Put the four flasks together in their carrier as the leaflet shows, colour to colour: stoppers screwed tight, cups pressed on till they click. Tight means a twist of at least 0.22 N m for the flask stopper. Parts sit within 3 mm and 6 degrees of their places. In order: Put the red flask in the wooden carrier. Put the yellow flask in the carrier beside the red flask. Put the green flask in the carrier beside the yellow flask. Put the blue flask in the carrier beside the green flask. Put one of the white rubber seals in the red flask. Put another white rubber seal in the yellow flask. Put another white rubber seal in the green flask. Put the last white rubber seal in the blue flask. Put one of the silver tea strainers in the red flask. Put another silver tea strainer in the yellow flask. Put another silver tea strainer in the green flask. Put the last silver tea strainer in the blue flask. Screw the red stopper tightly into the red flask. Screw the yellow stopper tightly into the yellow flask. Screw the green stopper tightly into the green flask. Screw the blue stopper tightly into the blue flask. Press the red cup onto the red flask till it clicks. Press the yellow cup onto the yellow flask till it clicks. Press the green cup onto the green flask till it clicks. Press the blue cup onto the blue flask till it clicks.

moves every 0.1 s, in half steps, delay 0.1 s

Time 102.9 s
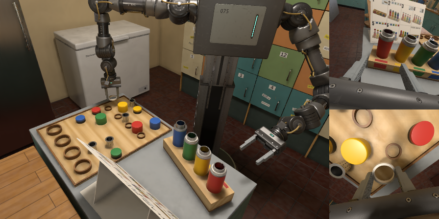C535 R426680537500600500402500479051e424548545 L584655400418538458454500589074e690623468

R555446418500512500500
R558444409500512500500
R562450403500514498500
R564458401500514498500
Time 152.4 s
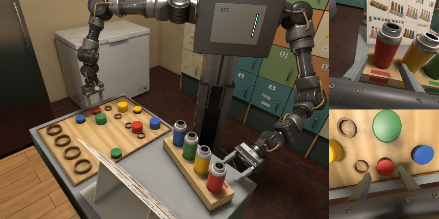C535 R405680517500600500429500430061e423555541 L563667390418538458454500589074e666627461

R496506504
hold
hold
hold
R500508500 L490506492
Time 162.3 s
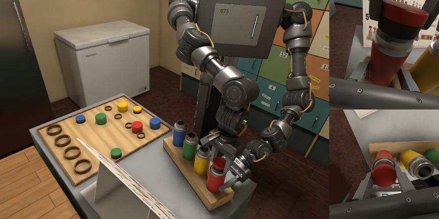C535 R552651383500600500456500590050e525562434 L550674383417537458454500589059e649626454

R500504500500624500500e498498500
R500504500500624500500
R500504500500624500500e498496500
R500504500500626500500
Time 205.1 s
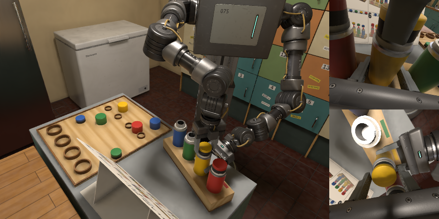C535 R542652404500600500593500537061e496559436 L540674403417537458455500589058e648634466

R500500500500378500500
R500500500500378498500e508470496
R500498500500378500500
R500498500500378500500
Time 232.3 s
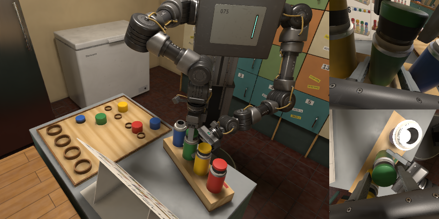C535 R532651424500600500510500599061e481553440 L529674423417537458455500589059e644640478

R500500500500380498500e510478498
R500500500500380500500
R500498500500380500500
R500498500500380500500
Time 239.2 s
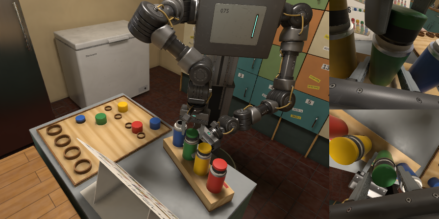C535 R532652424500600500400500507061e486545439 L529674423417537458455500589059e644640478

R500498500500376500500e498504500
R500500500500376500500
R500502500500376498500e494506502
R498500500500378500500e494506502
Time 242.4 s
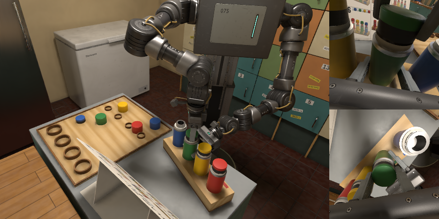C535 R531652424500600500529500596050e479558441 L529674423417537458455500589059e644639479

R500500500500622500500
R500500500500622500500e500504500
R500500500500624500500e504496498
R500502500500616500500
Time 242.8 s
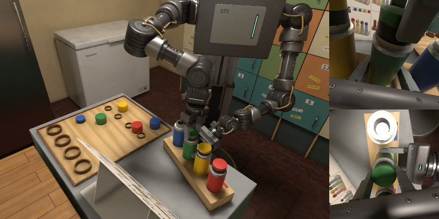C535 R531652424500600500590500544050e479558441 L529674423417537458455500589059e644640479

R500502500500578500500
R500500500500534500500
hold
hold
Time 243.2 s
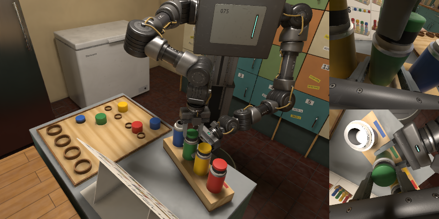C535 R531652424500600500599500510050e479559441 L529674423417537458455500589059e644640479

hold
R500500500500500500514
R500500500500500500511
hold
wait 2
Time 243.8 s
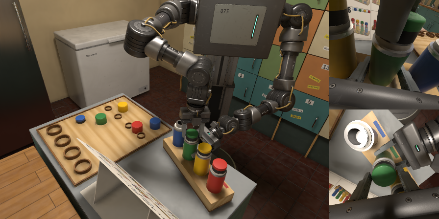C535 R531652424500600500599500510061e479559441 L529674423417537458455500589059e644640479

hold
R500500500500476500500e504492498
R500500500500436500500
R500500500500400500500
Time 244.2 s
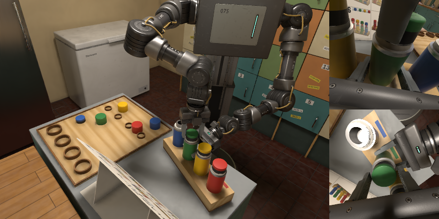C535 R531652424500600500596500527061e479557441 L529674423417537458455500589059e644639479

R500500500500386500500e508478496
R500500500500384500500
R500498500500384500500
R500500500500382500500e510478494
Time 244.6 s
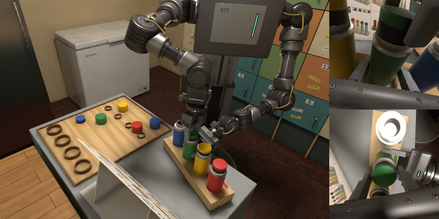C535 R531652424500600500550500586061e481554440 L529674423417537458455500589059e644639479

R500498500500382500500
R500500500500384500500
R500498500500384500500
R500500500500384500500e512476495
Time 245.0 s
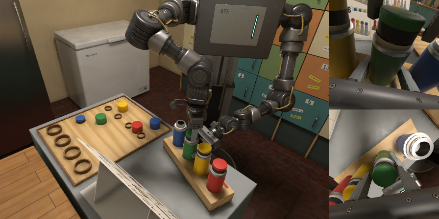C535 R532652424500600500475500597061e483550440 L529674423417537458455500589059e644640479

R500500500500384500500
R502500500500384498500
R502500500500382498500
R500498500500382500500e500494500
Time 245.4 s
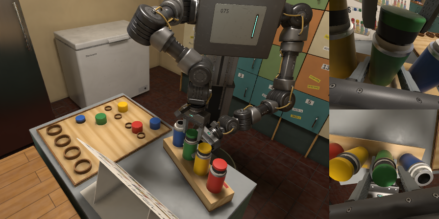C535 R532652424500600500414500551061e485546439 L529674423417537458455500589059e644639479

R500498502500384500500
R498500502500386500500
R500500500498384500500e498500500
R500500500498384500500
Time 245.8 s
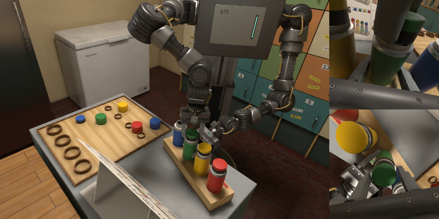C535 R532652424500600500403500475061e485545439 L529674423417537458455500589059e644640479

R500500500500384500500
R498500498500384500500e500500500
R502500498500384500500
R500500500500384500500e494506502
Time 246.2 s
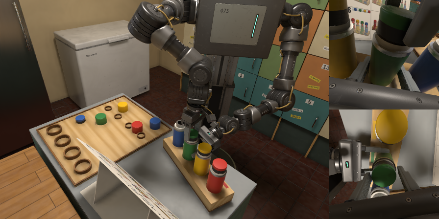C535 R532652424500600500449500414061e485545439 L529674423417537458455500589059e644639479

R500500502500384500500e496506502 Le504504496
R500498502500406500500
R500498498500448500500
R500502500
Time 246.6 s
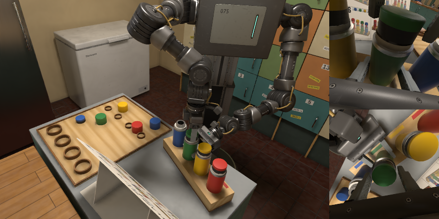C535 R532652424500600500507500400061e485545439 L529674423417537458455500589059e644639478

hold
R500500500500500500460
R500500500500500500460
R500500500500500500460
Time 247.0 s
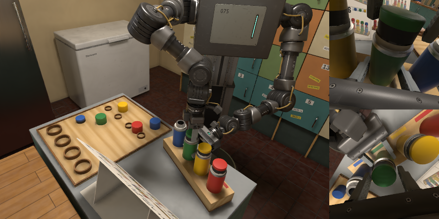C535 R532652424500600500508500400051e485545439 L529674423417537458455500589059e644639478

R500500502500502500460
R500498500500502500490
R500498500500500500490
R500500500500500500490
hold
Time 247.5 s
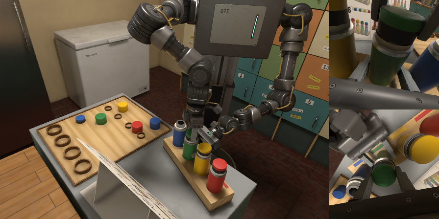C535 R532652424500600500508500400050e485545439 L529674423417537458455500589059e644639478

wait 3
R500500500500546500500
R500500500500592500500
R500500500500620500500
R500500500500622500500
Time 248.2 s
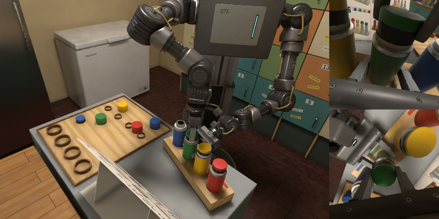C535 R531652424500600500470500405050e483548439 L529674423417537458455500589059e644639478

R500500500500624500500e488520503
R500500500500624500500
R500500500500624500500
R502500500500622500500
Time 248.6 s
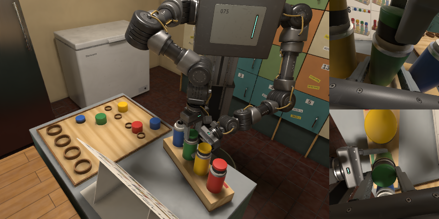C535 R531652424500600500409500458050e481553440 L529674423417537458455500589059e644640478

R500500500500622500500e494518502
R500500500500622500500
R500500500500624500500
R500500500500624500500
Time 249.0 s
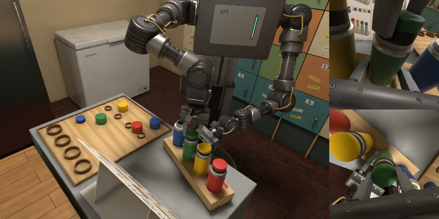C535 R531652424500600500407500537050e480557441 L529674423417537458455500589059e645640478

R500500500500624500500e498512502
R500500500500624500500e500492500
R500500500500624500500
R502500500500624500500e500502500
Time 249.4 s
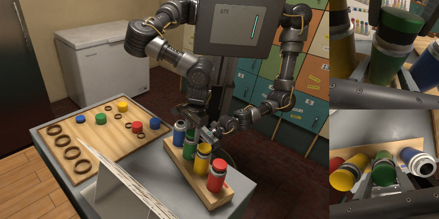C535 R531652424500600500466500594050e480558441 L529674423417537458455500589059e644640478

R500500500500622500500e504496498
R500500500500622500500
R500500500500624500500
R500500500500624500500e500500500
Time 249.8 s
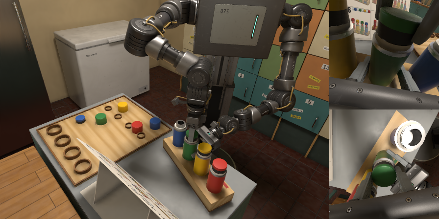C535 R531653424500600500536500593050e480558441 L529674423417537458455500589059e644640478

R500500500500624500500e504494498
R500500500500616500500
R500500500500578500500
R500500500500536500500
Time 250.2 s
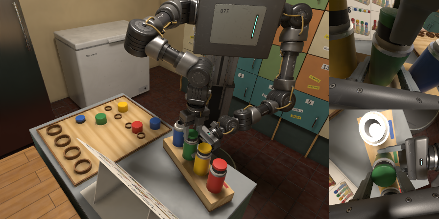C535 R532653424500600500595500531050e479559441 L529674423417537458455500589059e644639478

hold
hold
R500500500500502500514 L502500502500496500515
R500500500500502500511
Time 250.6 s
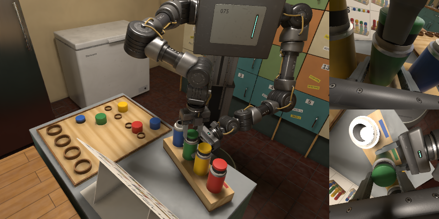C535 R532653424500600500597500525050e479559441 L529674423417537459456500590059e644639478

hold
R500500500500502500500
R500496500 L502498500
R500482500 L514492505
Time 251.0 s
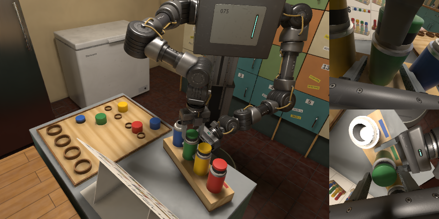C535 R531653424500600500597500524061e479559441 L530674423417537458455500589074e645640479

R498466502e498470498 L529486515
R486460511500494500500e484454505 L545478524
R467462519500486500500e469446513 L551476532
R437472535500474500500e443456528 L542474546500500500500e535496515
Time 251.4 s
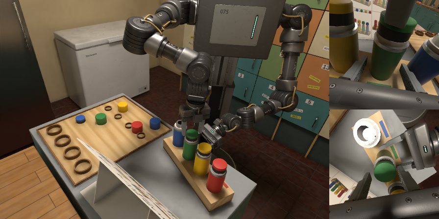C535 R530647425500600500597500526061e476552442 L536671426417537458454500589074e653641481

R414484546500460500500 L523480561e534506541
R398498556500450500500 L495490574
R392502559500444500500 L477494575
R394506559500440500500 L467496569
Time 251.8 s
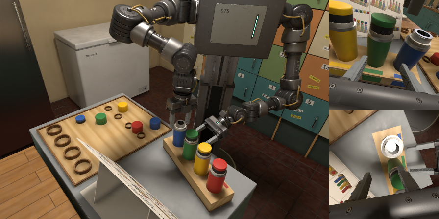C535 R516644432500600500588500547061e464548449 L540668436418538458454500589074e658642488

R394512557502436500500 L471498559
R396518555500432502500 L478500543
R394522553500430502500 L485500529
R394526553500428500500 L493500514
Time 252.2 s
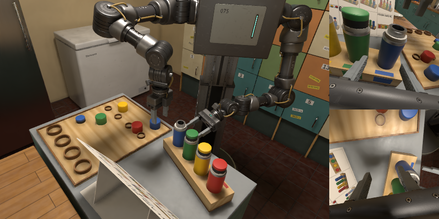C535 R493647445500600500556500583061e442550470 L534667449417537458454500589074e653644497

R394528553500426500500
R394532553500424500500
R396532551500422502500
R396534551500422502500
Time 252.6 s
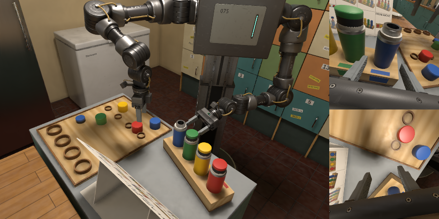C535 R475651454501600500516500599061e432553486 L533667450417537458454500589074e652645497

R398532550500420500500
R396532553500420500500
R396532553498420500500
R396532553498422500500
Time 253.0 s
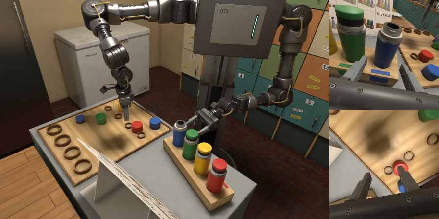C535 R452659465501600501458500591061e424555509 L533667450417537458454500589074e652645497

R396530553498422502500
R396530553500424502500
R396530553500426502500
R394528553500428500500
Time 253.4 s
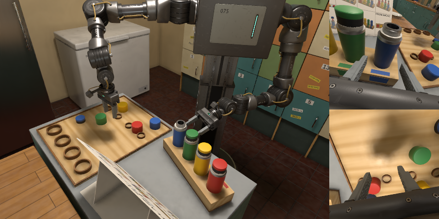C535 R432665475500600500419500559061e423556522 L533667450417537458454500589074e652645497

R396528553500430500500
R396528551498434500500
R396530553498436500500
R398530550500440502500
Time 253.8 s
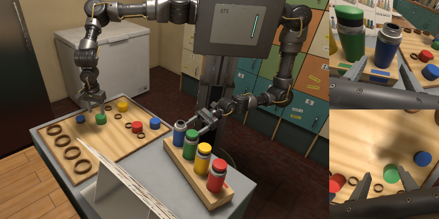C535 R411671485501600500401501517061e423557527 L533667450417537458454500589074e652645497

R400532548500444502500
R414532542500454502500
R430530537500464500500
R453528522498476500500e503528480
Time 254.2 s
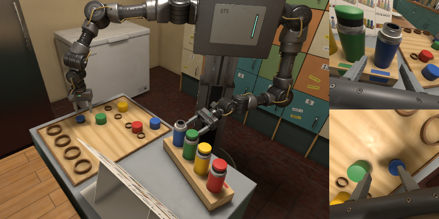C535 R393677494500600500402500482061e423561523 L533667450417537458454500589074e652645497

R471524515e503524488
R488516507500496502500e502518494
hold
R502500500
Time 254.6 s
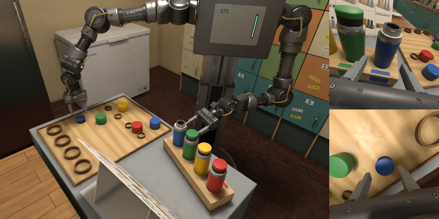C535 R388681497500600500403500474061e424564521 L533667450417537458454500589074e652645497

hold
hold
R500510500 L488506495
R500520500 L475512487
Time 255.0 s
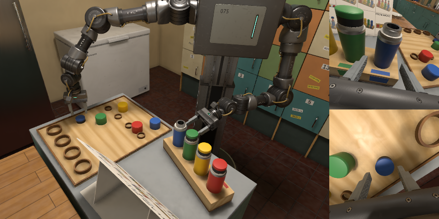C535 R388681497500600500403500474061e424565521 L533667450417537458454500589074e652645497

R500532500 L459518480
R498536500 L451522476
R498536500 L453520478
R498530500 L461518482
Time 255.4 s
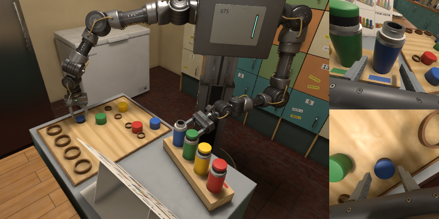C535 R388687497500600500403500474061e425570518 L525671446417537458454500589074e643644494

R502524500 L471514485
R502518502 L477510487
R502512500 L488506493
hold
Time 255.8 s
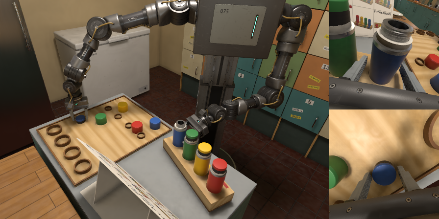C535 R388692497500600500403500474061e426573516 L520673443417537458454500589074e638644493

hold
R500498500500502500460 L500498502500500500460
R500498500500502500460 L500498500500500500460
R500498500500500500460 L500498500500500500460
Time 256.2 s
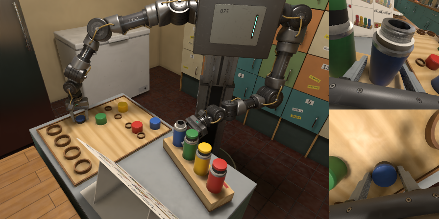C535 R388692497500600500403500475053e426573515 L519674443417537458454500589064e637643492

R500500500500500500490 L500500500500500500460
R500496500500500500490 L500500500500500500490
R500478500500500500490 L502500500500500500490
R500458500 L500500500500500500490
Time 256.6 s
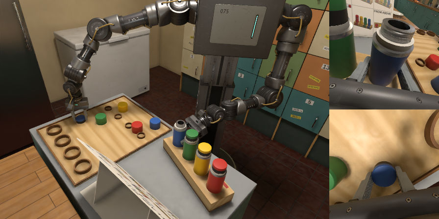C535 R388692497500600500403500475050e426572516 L519674443417537458454500589059e637643492

R500440500
R502438502
R500458500
R500482500
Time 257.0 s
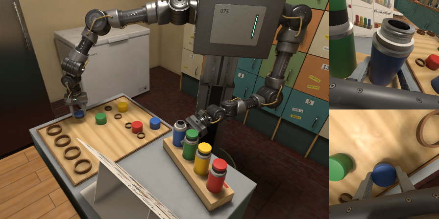C535 R388681497500600500403500475050e423564522 L519674443417537458454500589059e637643492

hold
hold
hold
hold
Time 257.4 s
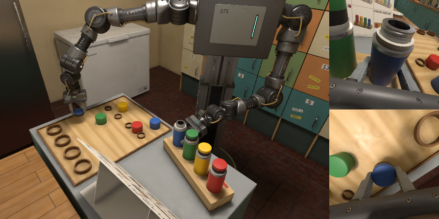C535 R388680497500600500403500475050e423564522 L519674443417537458454500589059e637643492

hold
R516494493500494500500
R533488487500488500500
R559478475500478500500
R577472469500470500500 L502500500
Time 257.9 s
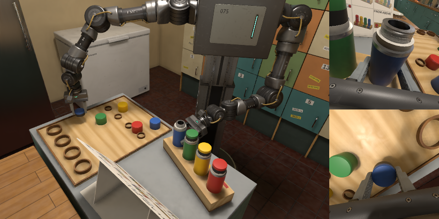C535 R390679496500600500404500471050e423563523 L519674443417537458454500589059e637643492

R592468460500462500500
R600466456500458498500
R604464455500452498500
R604464457500450498500
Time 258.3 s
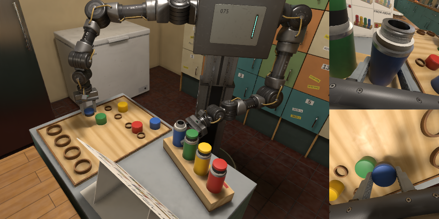C535 R409673488500600500416500446050e423558529 L519674443417537458454500589059e637643492

R604466457500446500500
R604466455500444500500
R606468455500442500500
R606468457502442498500
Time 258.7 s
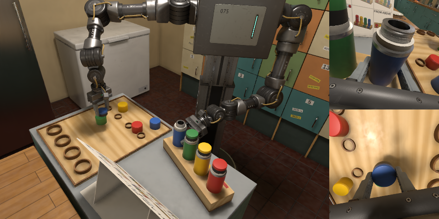C535 R429666480499600500441499419050e423558526 L519674443417537458454500589059e637643492

R606466455500440498500e503498440
R604466455500440500500
R604464453500440500500
R604466457502440500500
